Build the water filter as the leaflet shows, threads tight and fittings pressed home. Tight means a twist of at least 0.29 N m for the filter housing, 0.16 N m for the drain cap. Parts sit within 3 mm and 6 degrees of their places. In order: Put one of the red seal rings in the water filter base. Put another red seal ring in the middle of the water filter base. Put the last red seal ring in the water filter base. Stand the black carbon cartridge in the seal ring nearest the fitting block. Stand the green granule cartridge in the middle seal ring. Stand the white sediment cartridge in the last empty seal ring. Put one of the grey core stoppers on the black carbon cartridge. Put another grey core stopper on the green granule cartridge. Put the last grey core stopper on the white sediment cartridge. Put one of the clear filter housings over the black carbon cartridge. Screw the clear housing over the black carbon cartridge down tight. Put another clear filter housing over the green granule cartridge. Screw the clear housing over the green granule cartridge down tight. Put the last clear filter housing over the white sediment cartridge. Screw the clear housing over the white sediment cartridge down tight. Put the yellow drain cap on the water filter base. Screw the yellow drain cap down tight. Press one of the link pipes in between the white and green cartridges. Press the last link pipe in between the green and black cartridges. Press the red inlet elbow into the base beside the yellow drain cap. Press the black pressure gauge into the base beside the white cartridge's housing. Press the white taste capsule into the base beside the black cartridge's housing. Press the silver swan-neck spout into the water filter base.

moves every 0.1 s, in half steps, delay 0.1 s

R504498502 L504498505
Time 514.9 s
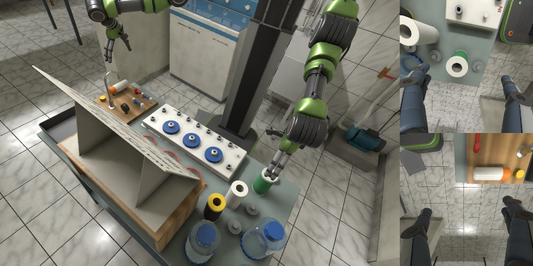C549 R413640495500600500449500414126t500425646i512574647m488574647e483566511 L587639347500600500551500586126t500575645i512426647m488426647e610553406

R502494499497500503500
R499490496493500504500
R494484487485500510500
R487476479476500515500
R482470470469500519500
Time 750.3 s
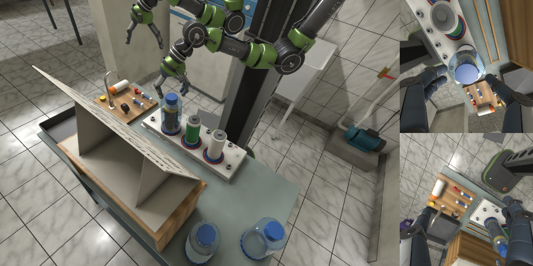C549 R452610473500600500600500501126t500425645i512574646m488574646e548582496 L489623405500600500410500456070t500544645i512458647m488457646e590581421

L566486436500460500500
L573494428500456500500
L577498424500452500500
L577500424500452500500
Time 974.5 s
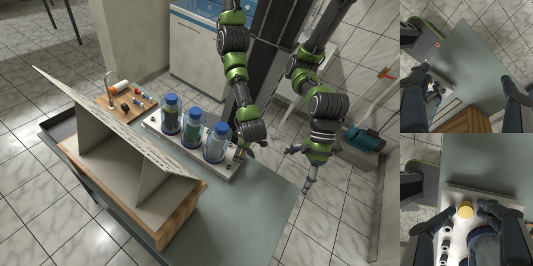C549 R564671373500600499475500403037t500472646i512527647m488526646e541579433 L599635335500600500504500400126t500575645i512427647m488427647e618598434

R500496503500396500500
R499496504501394501500
R499498504501394501500
R499498504501398501500
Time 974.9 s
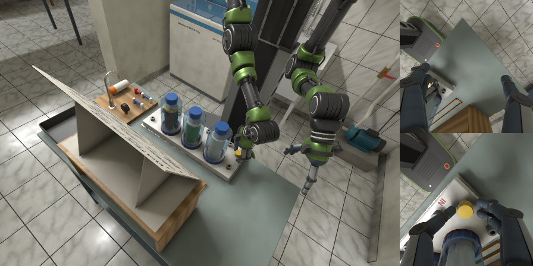C549 R564671373501600500531499405037t500472646i512527647m488526646e546575430 L599635335500600500504500400126t500575645i512427647m488427647e618598434

R499498504501410501500
R499498504500428500500
R499498504499446501500
R500496503499462501500
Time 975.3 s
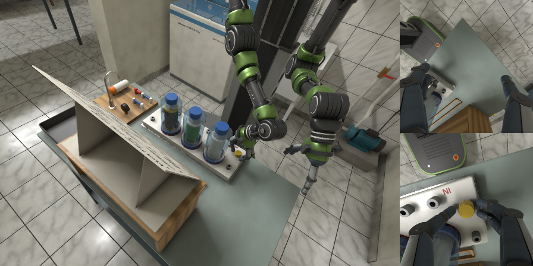C549 R564671373501600500571500430037t500472646i512527647m488526646e549577433 L599635335500600500504500400126t500575645i512427647m488427647e618598434

R500496503499476501500
R500496503
hold
Rt500505500i500495500m500496500
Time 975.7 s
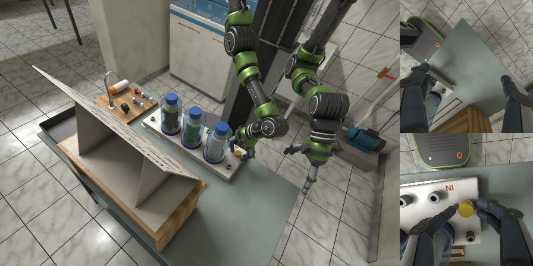C549 R564671373500600500580500440037t500472646i512527647m488526646e549579436 L599635335500600500504500400126t500575645i512427647m488427647e618598434

Ri500494500m500495500
Rt500505500i500494500
Rt500505500i500494500m500495500
Rt500505500i500494500m500495500
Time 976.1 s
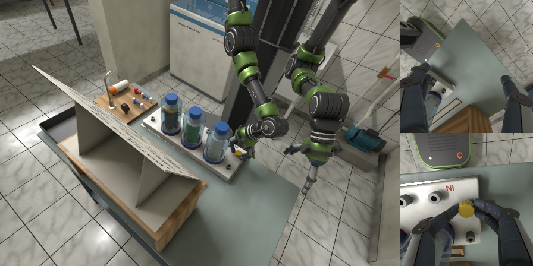C549 R564671373500600500580500440027t500477646i512521647m488522646e549579436 L599635335500600500504500400126t500575645i512427647m488427647e618598434

Rt500505500i500494500m500495500
Rt500500499i500499499m500495500
Rt500500499m500495500
R499500501500502500500t500502499i500497499m500500499
R500500503500508500500t500508498i500493499m500497499
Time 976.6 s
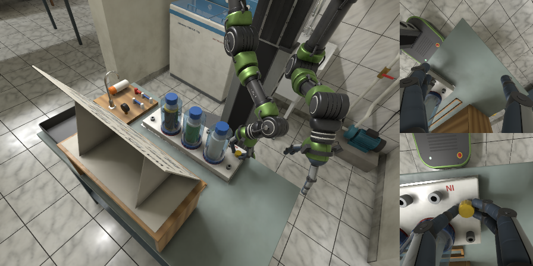C549 R564671373500600500580500440021t500479646i512519647m488516647e549579436 L599635335500600500504500400126t500575645i512427647m488427647e618598434

R500500503500516500500t500513496i500490497m500494497
R500500503500528500500i500490497m500493498
R500500503500538500500t500512496m500493498
R501500501500554500500i500490497
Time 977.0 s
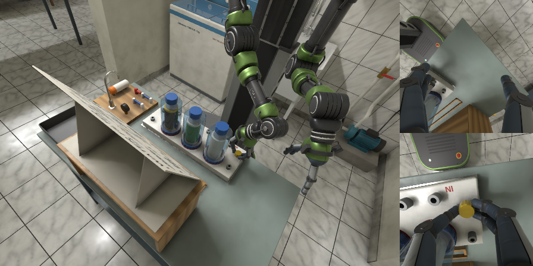C549 R564671373500600500576500435018t500481645i512517647m488516646e549578435 L599635335500600500504500400126t500575645i512427647m488427647e618598434

R500500503500568500500t500513495m500492497
R500500503500580500500t500514495i500489496m500491497
R500498503500586500500t500516494i500488495
R501498501500588500500
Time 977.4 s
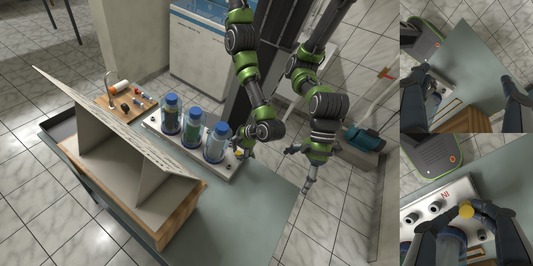C549 R564671373500600500551500414018t500481645i512517647m488515646e548575431 L599635335500600500504500400126t500575645i512427647m488427647e618598434

R500498500500588500500i500488496m500491497
R500498500499588499500
R499498501499588499500
R500498503499590499500
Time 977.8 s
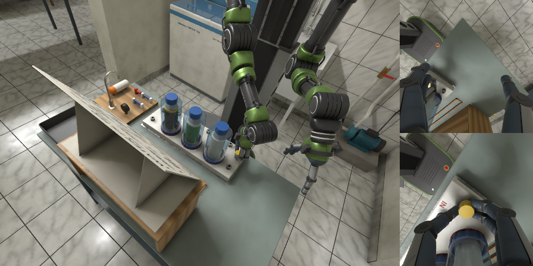C549 R564671373499600500506500400017t500481645i512516646m488515646e545575430 L599635335500600500504500400126t500575645i512427647m488427647e618598434

R500498500500588497500
R500498500501576499500
R500498500500560497500
R500498500500538500500
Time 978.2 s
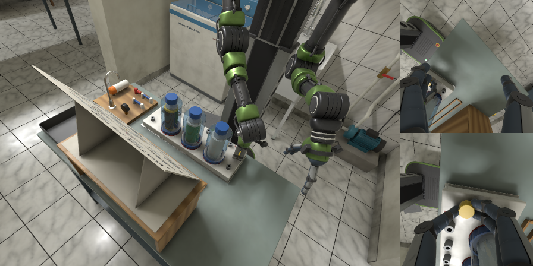C549 R564671373500600500461500408017t500481645i512516647m488515646e540580434 L599635335500600500504500400126t500575645i512427647m488427647e618598434

hold
hold
R500498500499504499500
hold
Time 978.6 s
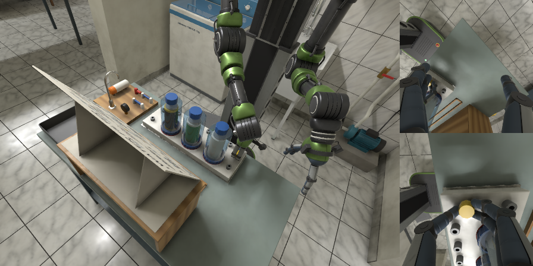C549 R564671373500600501446500416017t500481645i512516647m488515646e539582436 L599635335500600500504500400126t500575645i512427647m488427647e618598434

hold
hold
Rt500512496i500491497m500493497
Rt500504499i500497499m500497499
Rt500499500i500501500m500501500
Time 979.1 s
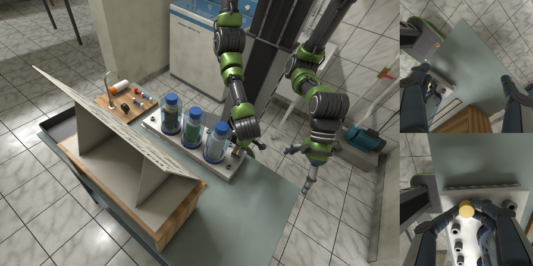C549 R564671373500600500445500416019t500480645i512517647m488515646e538582437 L599635335500600500504500400126t500575645i512427647m488427647e618598434

Rt500498500i500502500m500502500
Rt500497500i500503500m500504500
Rt500497500i500504500m500504500
Rt500493500i500508500m500509500
R499500504
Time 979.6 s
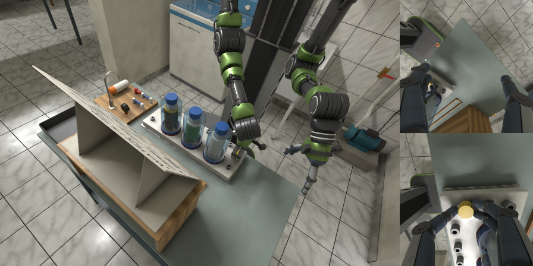C549 R564671373500600500445500416026t500476646i512520647m488519646e539582437 L599635335500600500504500400126t500575645i512427647m488427647e618598434

Rt500497500
hold
R500498503500496500500
R500498503500484500500
R500498503500466500500
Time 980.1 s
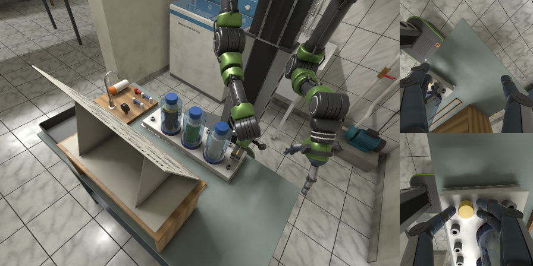C549 R564671373500600500446500416037t500472646i512526647m488526646e538582437 L599635335500600500504500400126t500575645i512427647m488427647e618598434

R499498501500440500500
R499498501500418500500
R500498503500404500500
R502498504500398500500
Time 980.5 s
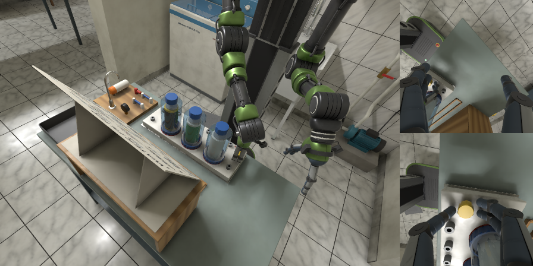C549 R564671373500600500469500405037t500472646i512526647m488526646e541579433 L599635335500600500504500400126t500575645i512427647m488427647e618598434

R499498504500396500500
R500496506501396501500
R499496504500394503500
R500496503500398503500
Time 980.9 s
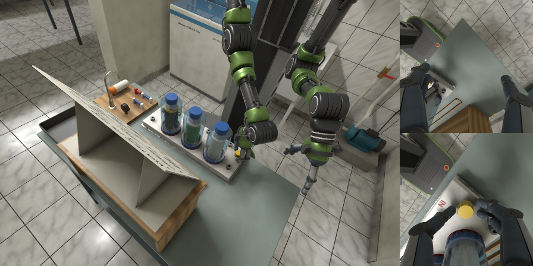C549 R564671373501600500524500403037t500472646i512526647m488526646e546575430 L599635335500600500504500400126t500575645i512427647m488427647e618598434

R499498504499410501500
R499498504500428500500
R499498504500446500500
R500498503500462500500
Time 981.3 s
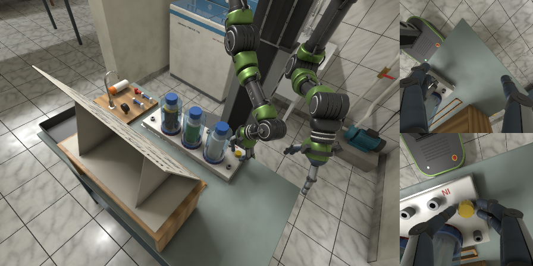C549 R564671373501600500568500427037t500472646i512526647m488526646e549577433 L599635335500600500504500400126t500575645i512427647m488427647e618598434

R500498503499476501500
hold
hold
Rt500504500i500495500m500497501
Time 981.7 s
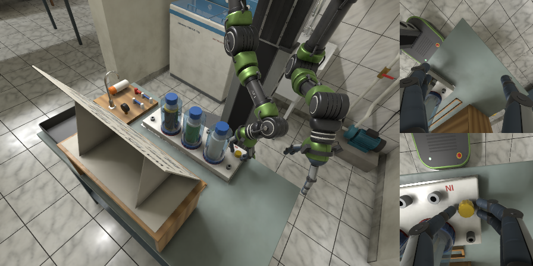C549 R564671373500600500580500440037t500472646i512526647m488526646e549579436 L599635335500600500504500400126t500575645i512427647m488427647e618598434

R500500503500500500500t500505500m500496501
Rt500505500i500495500m500496500
Rt500505500i500494500m500494500
Rt500505500i500495500m500494500
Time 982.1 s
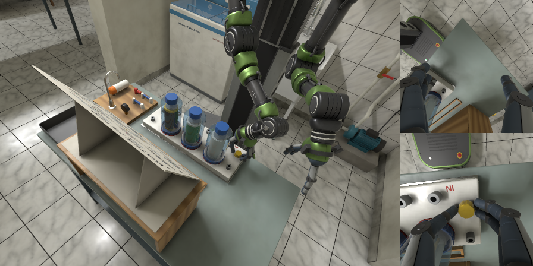C549 R564671373500600500580500440029t500476646i512522647m488523647e549579436 L599635335500600500504500400126t500575645i512427647m488427647e618598434

Rt500505500i500494500m500495500
Rt500500499i500497500m500494500
Ri500499500m500494500
R500498503500502500500t500500499
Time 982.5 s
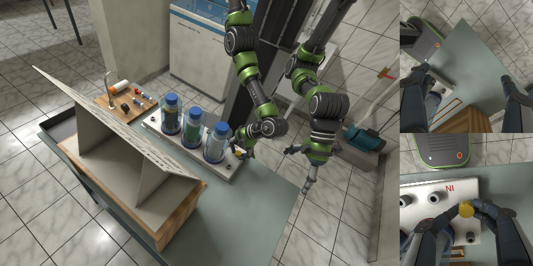C549 R564671373500600500580500440021t500479646i512518647m488517647e549579436 L599635335500600500504500400126t500575645i512427647m488427647e618598434

R499498504500508500500t500505499i500496498m500498499
R499500504500516500500t500511497i500491497m500495497
R499500504500526500500t500512496i500490496m500493496
R500500503500538500500m500492497
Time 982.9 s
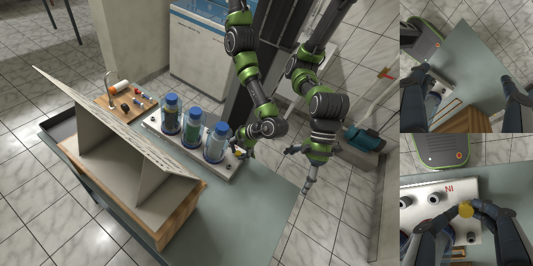C549 R564671373500600500578500438019t500480645i512517647m488516647e549579435 L599635335500600500504500400126t500575645i512427647m488427647e618598434

R500498503500554500500
R500498503500570500500m500492497
R500498503500580500500
R500498503500584500500t500511496i500490497m500491497
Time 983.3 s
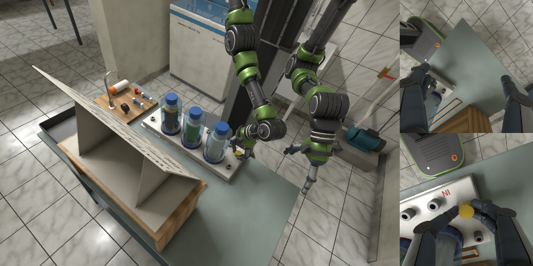C549 R564672373500600500560500420018t500480645i512517646m488515646e549576432 L599635335500600500504500400126t500575645i512427647m488427647e618598434

R500498503500586500500
R500498503500588500500t500512496
R500498503501588499500t500513496i500489497m500491497
R500498503501588499500
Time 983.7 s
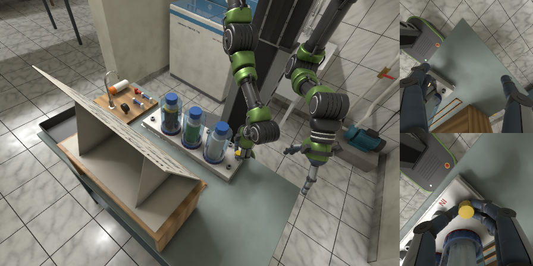C549 R564672373500600500518500402018t500480645i512517646m488515646e546575430 L599635335500600500504500400126t500575645i512427647m488427647e618598434

R499498501500588500500i500489496m500490496
R499498501500586500500t500514495
R499498501499574499500i500488496m500489496
R500498503499560499500t500515495
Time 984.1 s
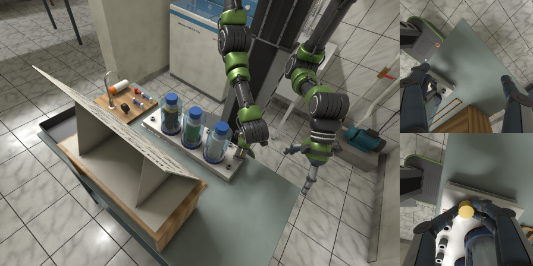C549 R564672373499600500471500404018t500480645i512516647m488515646e541578433 L599635335500600500504500400126t500575645i512427647m488427647e618598434

R500498503499538499500
hold
R500498500500508500500
hold
